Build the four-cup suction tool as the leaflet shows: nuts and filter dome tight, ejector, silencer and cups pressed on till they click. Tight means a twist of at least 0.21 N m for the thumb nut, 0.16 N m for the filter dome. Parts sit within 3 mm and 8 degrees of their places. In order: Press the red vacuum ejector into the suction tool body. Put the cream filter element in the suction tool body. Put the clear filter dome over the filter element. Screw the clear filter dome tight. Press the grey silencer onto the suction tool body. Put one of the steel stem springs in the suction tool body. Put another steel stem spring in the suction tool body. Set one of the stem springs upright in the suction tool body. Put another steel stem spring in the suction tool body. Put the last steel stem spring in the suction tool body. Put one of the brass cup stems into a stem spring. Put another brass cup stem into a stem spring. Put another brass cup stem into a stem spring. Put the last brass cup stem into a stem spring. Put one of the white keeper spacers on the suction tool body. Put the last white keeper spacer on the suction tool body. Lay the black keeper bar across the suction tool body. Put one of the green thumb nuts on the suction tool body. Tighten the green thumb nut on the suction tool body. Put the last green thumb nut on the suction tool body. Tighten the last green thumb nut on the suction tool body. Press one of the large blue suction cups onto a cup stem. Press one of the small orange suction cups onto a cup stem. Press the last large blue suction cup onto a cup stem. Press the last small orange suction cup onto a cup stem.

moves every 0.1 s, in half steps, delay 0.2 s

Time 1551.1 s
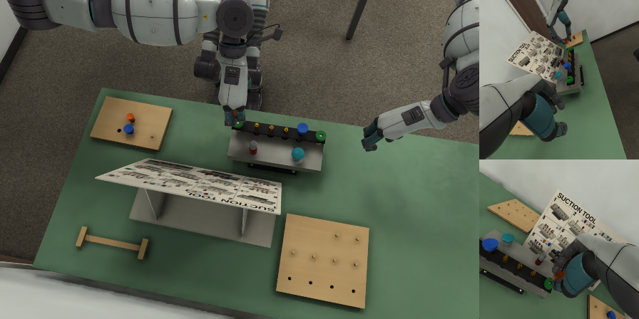C569 R495700365500600500481500402010t521541653i534569654m509574655e385638404 L585705346500600500597500524029t521467653i533418655m509417654e642666454

R585498484e581496479
R583496484e580500481
R575498486e573498486
R565504490
R545504492
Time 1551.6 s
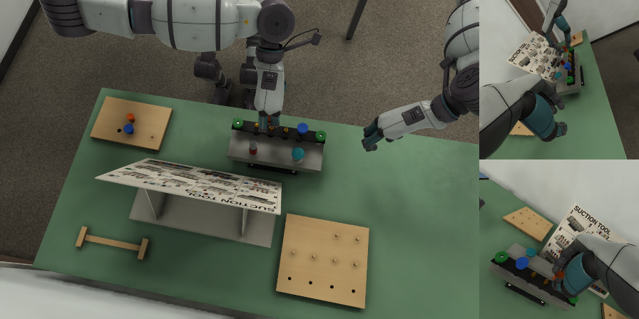C569 R515699361500600500481500402010t521541653i534569654m509574655e406637399 L585705346500600500597500524029t521467653i533418655m509417654e642666454

R525506493
R511510496498500498500
R510514498
R510516498
R509514496
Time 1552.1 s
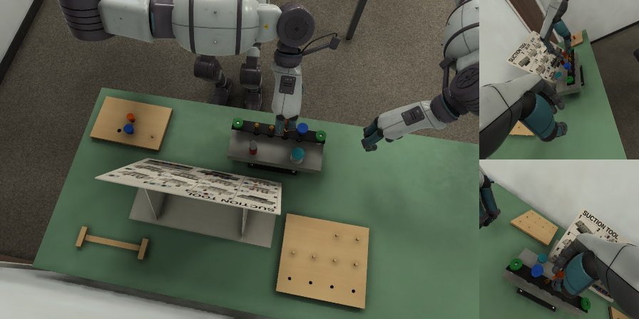C569 R523701359500600500481500402010t521541653i534569654m509574655e413639398 L584705346500600500597500524029t521467653i533418655m509417654e642666454

R506508499
R502502500
hold
hold
hold
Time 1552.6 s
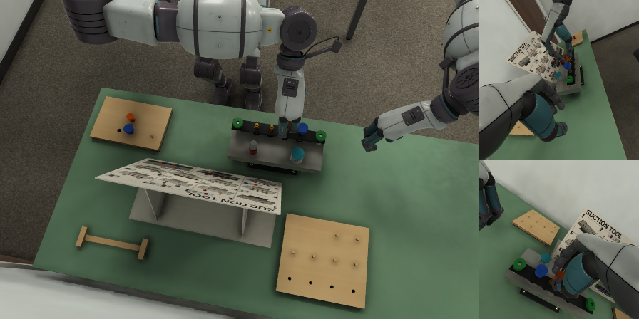C569 R524703359500600499481499402010t521541653i534569654m509574655e414640397 L585705346500600500597500524029t521467653i533418655m509417654e642666454

R502502500500500502500
R504504501499500504500
R505504503497500507500
R505504503
R502504502497500505500
R502506500
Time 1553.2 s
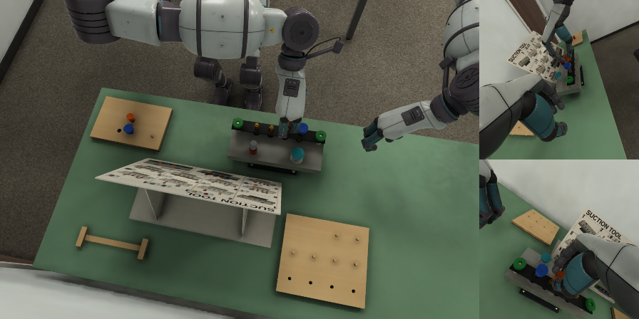C569 R524704359497600498481498402010t521541653i534569654m509574655e416639397 L585705346500600500597500524029t521467653i533418655m509417654e642666454

R502506500
hold
R500504500
hold
hold
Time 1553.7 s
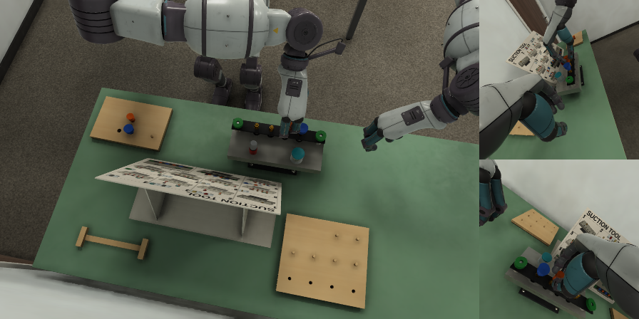C569 R525705359496600497481497402010t521541653i534569654m509574655e417640397 L585705346500600500597500524029t521467653i533418655m509417654e642666454

Rt500512497i499497499m499490495
hold
hold
R500502500t500520493i499493497m499487494
R500504500500500502500t501526490i498490496m499484492
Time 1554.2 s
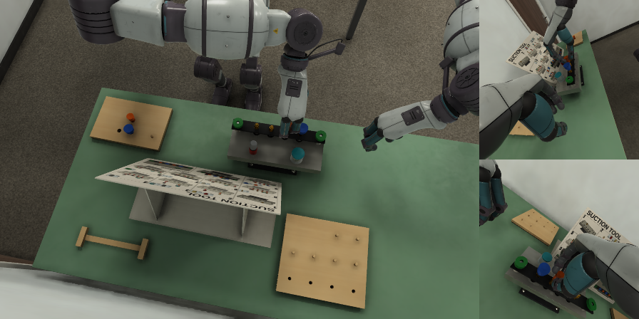C569 R525705359496600497481496402010t521541653i534569654m509573654e417640397 L585705346500600500597500524029t521467653i533418655m509417654e642666454

Rt501527490
R500504502m498483492
R500504502t501524492m498484493e502494502
R500504500t500518494i498495498m499487494
R500502500
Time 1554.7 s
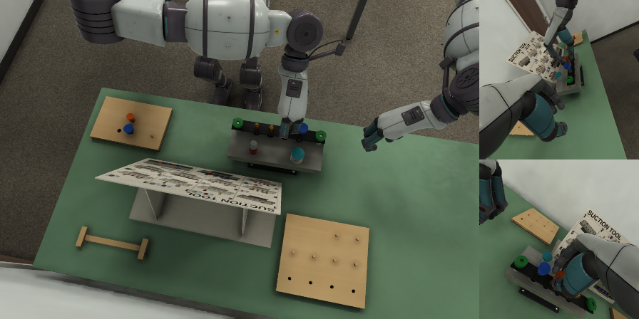C569 R525706359495600497481497402009t522542653i534568654m508573654e418640397 L585705346500600500597500524029t521467653i533418655m509417654e642666454

R500504500
Ri499494498
hold
R500502500
R500504500
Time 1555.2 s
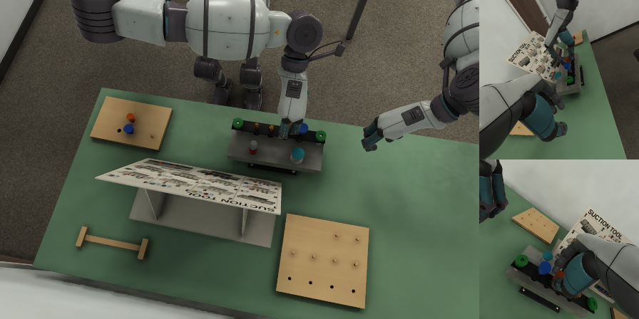C569 R525707359495600497481497402009t522541653i533569654m509573654e418639397 L585705346500600500597500524029t521467653i533418655m509417654e642666454

hold
R500502500
hold
hold
R500502498t500521493i498493498m499485493
Rt500522493
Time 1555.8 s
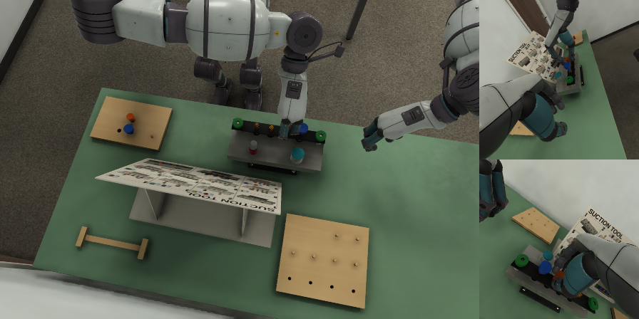C569 R525708359495600497481496402009t522541653i534569654m509573654e418640397 L585705346500600500597500524029t521467653i533418655m509417654e642666454

R500504498e499514496
R500506500t500524492i498492497m499484493e499522494
R500508500t501527489i498490496m499483491e497530493
R500510500t501531487i498489495m499481490e497532493
R500510500t502532487i498488495m498480490e499526494
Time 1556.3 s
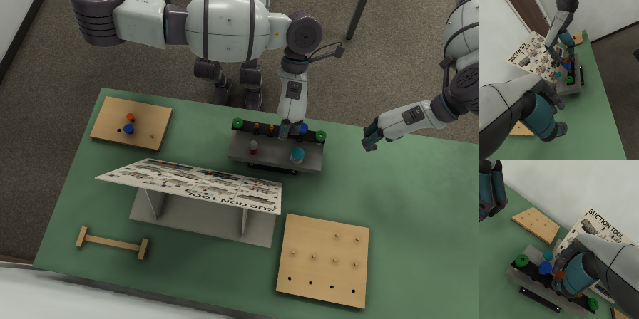C569 R525708359495600497481496402009t521542653i533568654m509573654e418643396 L585705346500600500597500524029t521467653i533418655m509417654e642666454

R500512500e500510498
R500514500i497489496e500506498 Le500504498
R498516500
R498516498
R500518498
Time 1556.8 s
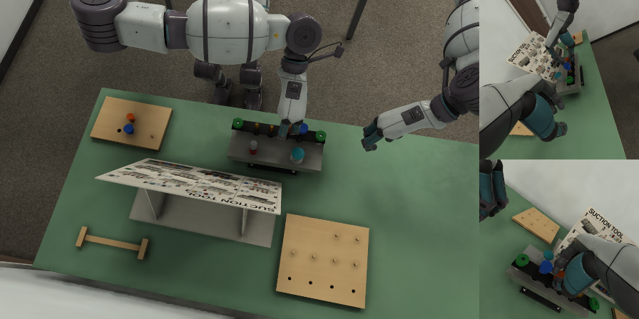C569 R525708359495600497481496402006t521543652i533566653m506573654e417646395 L585705347500600500597500524029t521467653i533418655m509417654e642666454

R500520498
hold
Rt505531487i497487494m502483492
hold
hold
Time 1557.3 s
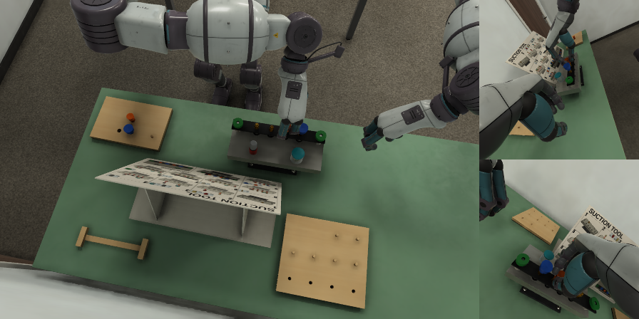C569 R525708359495600497481496402006t521543652i533566653m506573654e418646395 L585704347500600500597500524029t521467653i533418655m509417654e642666454

R500518498t503527489i498489495m500483493
R500516498t503525491i498490496m499484494
R500514498t503524491m499485494
R500512498t502523492i497491496
R499508496500500500500t502522492
